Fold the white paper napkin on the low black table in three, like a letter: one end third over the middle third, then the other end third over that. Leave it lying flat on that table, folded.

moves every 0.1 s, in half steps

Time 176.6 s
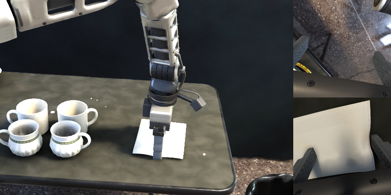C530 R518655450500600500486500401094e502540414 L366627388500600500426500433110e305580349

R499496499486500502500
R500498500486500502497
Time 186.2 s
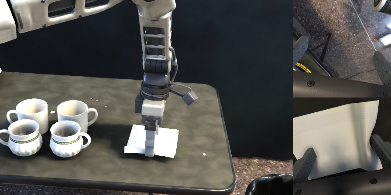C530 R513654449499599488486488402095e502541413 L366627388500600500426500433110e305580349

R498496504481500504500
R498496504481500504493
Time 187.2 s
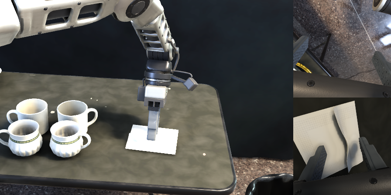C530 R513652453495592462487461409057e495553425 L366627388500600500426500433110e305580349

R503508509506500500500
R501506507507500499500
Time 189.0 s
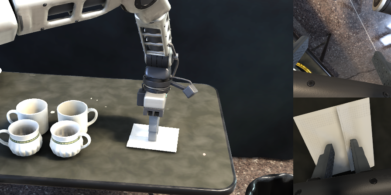C530 R514655457498599489486489402029e500545418 L366627388500600500426500433110e305580349

R499508499519500496500
R499506499510500499500
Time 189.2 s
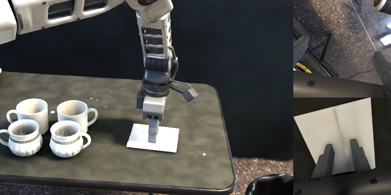C530 R513655457500600497486497401029e501543416 L366627388500600500426500433110e305580349

hold
hold
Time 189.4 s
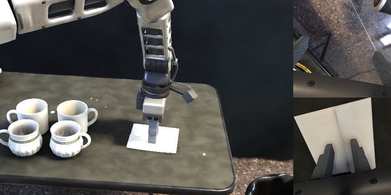C530 R513655457500600499486499401029e501543416 L366627388500600500426500433110e305580349

R499496499
R500488500
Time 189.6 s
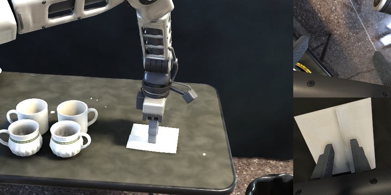C530 R513655457500600498486498401029e501543415 L366627388500600500426500433110e305580349

R501480499
R501476501500500500540
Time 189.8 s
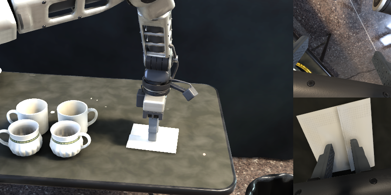C530 R513653457500600498486498401029e502542414 L366627388500600500426500433110e305580349

R504480510494500500540
R506486516492500500540
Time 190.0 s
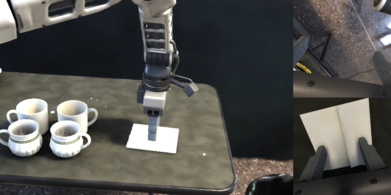C530 R514651458500600497486497401069e502541414 L366627388500600500426500433110e305580349

R502496514493500501538
R503504506
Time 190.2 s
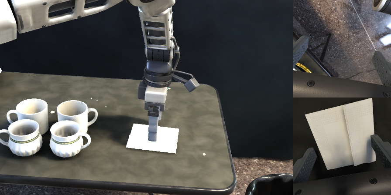C530 R514650459499600494486494401107e501542415 L366627388500600500426500433110e305580349

R501512501
R500514500
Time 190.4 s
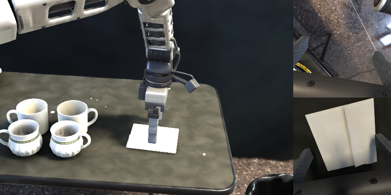C530 R515651459499600494486493401107e501543416 L366627388500600500426500433110e305580349

R500516500
R500516500
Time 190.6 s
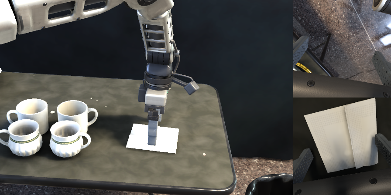C530 R514653459499600494486494401107e501544417 L366627388500600500426500433110e305580349

R500516500
R500512500
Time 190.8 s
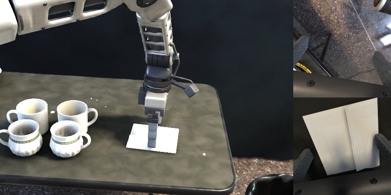C530 R514654459499600494486494401107e500545418 L366627388500600500426500433110e305580349

hold
hold
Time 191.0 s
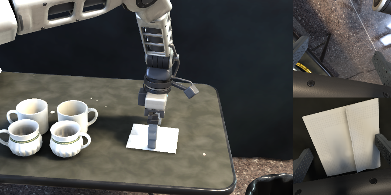C530 R514655459499600494486494401107e500545418 L366627388500600500426500433110e305580349

R500504497500500500496
R499504493499500501492
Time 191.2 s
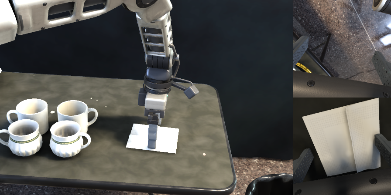C530 R514655459499600495486495401103e500545418 L366627388500600500426500433110e305580349

R497502491497500500500
R499502490497500500495
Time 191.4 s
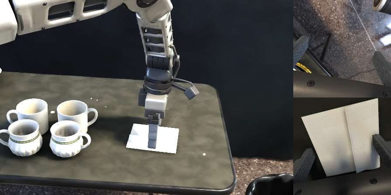C530 R514655459499600495486495401099e500545417 L366627388500600500426500433110e305580349

R499502490
R499502490
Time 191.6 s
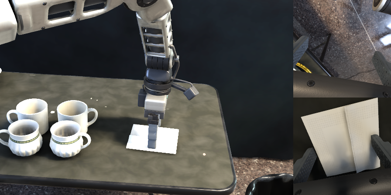C530 R514655458499600495486495401095e500545417 L366627388500600500426500433110e305580349

R499504493500500500500
R500504494503500500500
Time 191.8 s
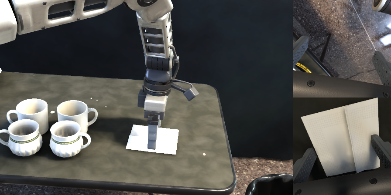C530 R514655458499600496486496401095e501544417 L366627388500600500426500433110e305580349

R499506496503500500500
R499506496501502499496
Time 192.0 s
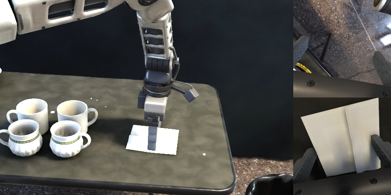C530 R514655458499600498486498401095e501544416 L366627388500600500426500433110e305580349

hold
R500504494500500500500
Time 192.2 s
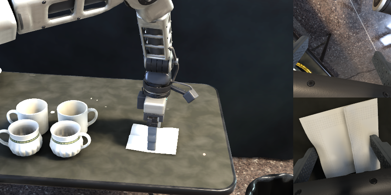C530 R514655457500600498485498401091e501544416 L366627388500600500426500433110e305580349

R499502496506500500500
R500498497510500499500
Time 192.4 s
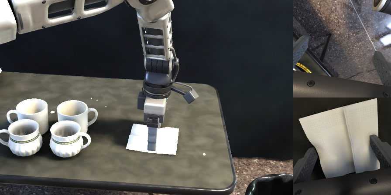C530 R514655457500600500485500401091e501543415 L366627388500600500426500433110e305580349

R499498499513500499500
R500496500514500498497
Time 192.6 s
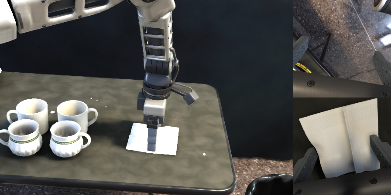C530 R514655457500600504485504401091e502541414 L366627388500600500426500433110e305580349

R499496499514500498500
R499496499514500498497
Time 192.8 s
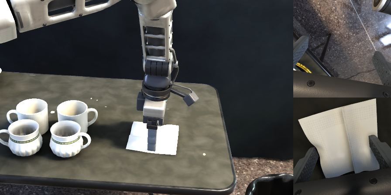C530 R514654457501600509485509401088e503540413 L366627388500600500426500433110e305580349

R500496497516500496500
R499496496517500498496
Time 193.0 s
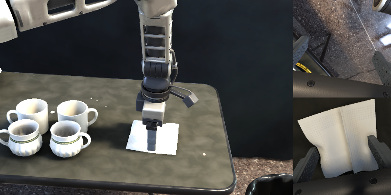C530 R514653456503599514485514402085e503538411 L366627388500600500426500433110e305580349

R500496494516500499500
R500498494513500499496
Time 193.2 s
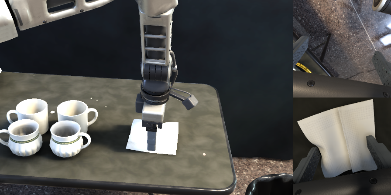C530 R514653456503598519486520403081e503537410 L366627388500600500426500433110e305580349

R497498494513500499500
R497498494513500499494
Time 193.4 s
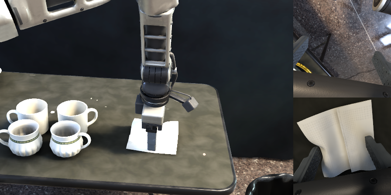C530 R514652455504597524486524404076e504535409 L366627388500600500426500433110e305580349

R499500493510500499500
R499500493509500497494
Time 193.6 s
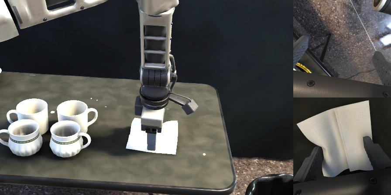C530 R514652454504596527486528405070e504535409 L366627388500600500426500433110e305580349

R499502493
R499502493503498500500
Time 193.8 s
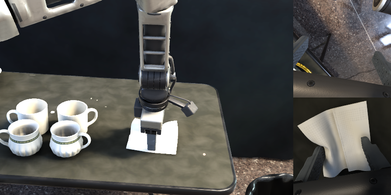C530 R514652454505595529486530406064e503534409 L366627388500600500426500433110e305580349

R499502496503500500500
hold
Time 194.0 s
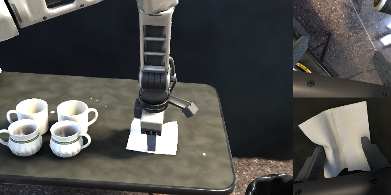C530 R514652453505595531486531406064e503533409 L366627388500600500426500433110e305580349

hold
hold
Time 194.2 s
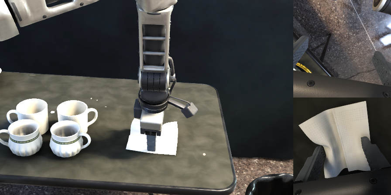C530 R514652453505595531486531406064e503533409 L366627388500600500426500433110e305580349

R500502497510498499496
R499500493520498498490
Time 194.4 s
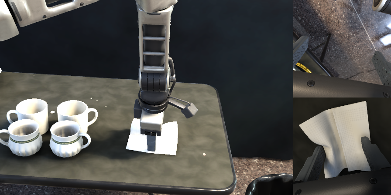C530 R514652453505594533487534407064e503533409 L366627388500600500426500433110e305580349

R497500491523500498500
R497498491521500497492
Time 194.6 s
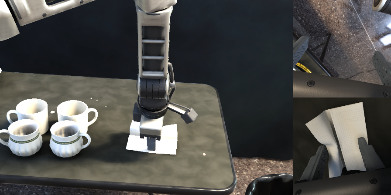C530 R513651452506591541487541410053e502532410 L366627388500600500426500433110e305580349

R499500490521500497500
R499498490520500498490
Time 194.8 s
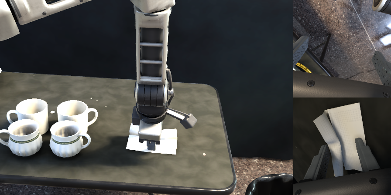C530 R513651451507587548488548413045e502533411 L366627388500600500426500433110e305580349

R498504489513500499500
R499504490507500499493
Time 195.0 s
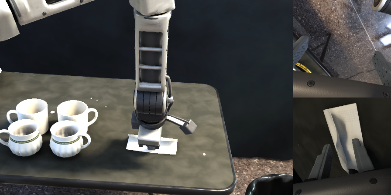C530 R513652450507585553488553416035e502534411 L366627388500600500426500433110e305580349

R499506490
R497506494500500500500
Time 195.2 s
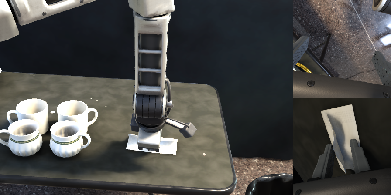C530 R513652449508584554488554417028e502534411 L366627388500600500426500433110e305580349

R499504496
hold
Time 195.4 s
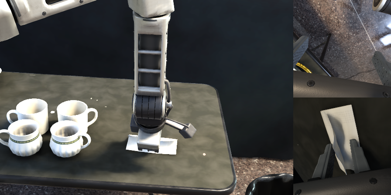C530 R513652448508584554488554417028e502534411 L366627388500600500426500433110e305580349

hold
hold
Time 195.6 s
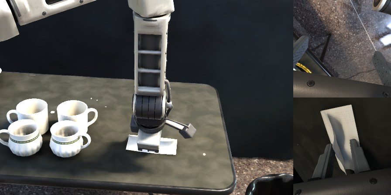C530 R513652448508584554488554417027e502534411 L366627388500600500426500433110e305580349

R500506497493500501495
R499508496487500501490
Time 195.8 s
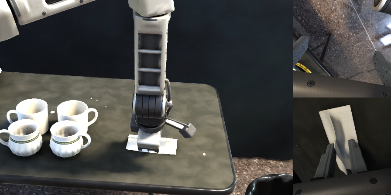C530 R513653448507586551488551415017e502534411 L366627388500600500426500433110e305580349

R499508496483500502500
R499506496479500503500
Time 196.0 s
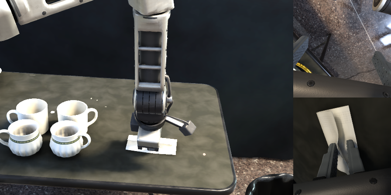C530 R513653448507589546487546412017e502534411 L366627388500600500426500433110e305580349

R500506497472500505500
R500502494466500504507
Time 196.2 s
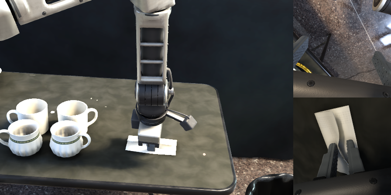C530 R513653447505593535487536408017e502533411 L366627388500600500426500433110e305580349

R499502493462500506500
R500502492462500506513e513514482
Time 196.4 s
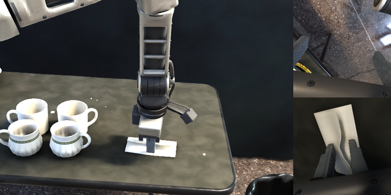C530 R512654446503598522486522403031e504533408 L366627388500600500426500433110e305580349

R500504489463500504500
R498504489463500504500
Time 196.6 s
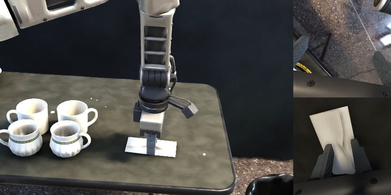C530 R512654445501600508486508401030e504535408 L366627388500600500426500433110e305579349

R499504493470500503500
R499506496480500502500
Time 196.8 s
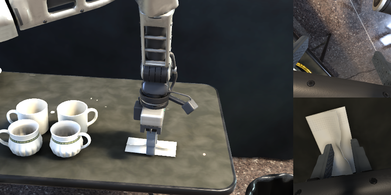C530 R512654445500600498486498401030e504537410 L366627388500600500426500433110e305579349

R499506499490500501500
R499506501
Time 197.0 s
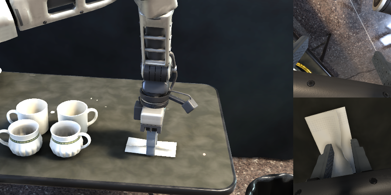C530 R512655444500600496486496401030e503538411 L366627388500600500426500433110e305579349

R500506500
hold
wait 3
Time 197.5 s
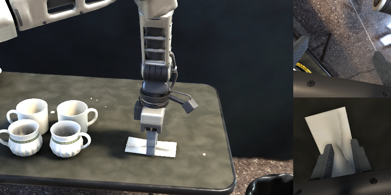C530 R512655444500600496486496401030e503538411 L366627388500600500426500433110e305579349

R500496500
R500488500
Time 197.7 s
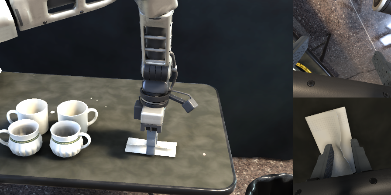C530 R512654444500600496486496401030e503538411 L366627388500600500426500433110e305580349

R499478499
R500474497
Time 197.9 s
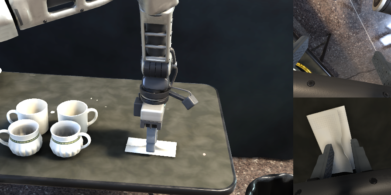C530 R512652444500600496486496401030e504536410 L366627388500600500426500433110e305580349

R500484497
hold
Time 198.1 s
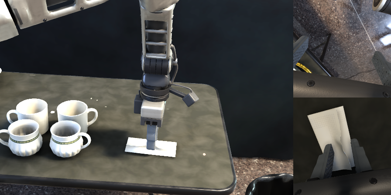C530 R512650444500600496486496401030e504535408 L366627388500600500426500433110e305579349

hold
hold
R496504496
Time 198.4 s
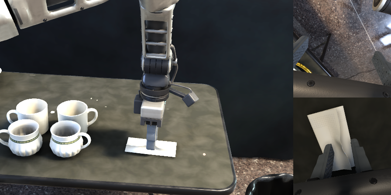C530 R512650444500600496486496401030e504535408 L366627388500600500426500433110e305579349

R490510490
R493514490
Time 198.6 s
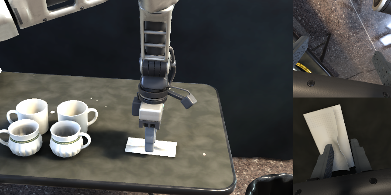C530 R511652443500600496486496401030e504535409 L366627388500600500426500433110e305579349

R497516494
R500514497
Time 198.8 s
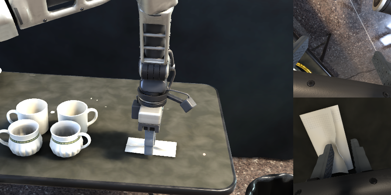C530 R511653442500600496486496401030e503536409 L366627388500600500426500433110e305579349

R499512499
R500512500
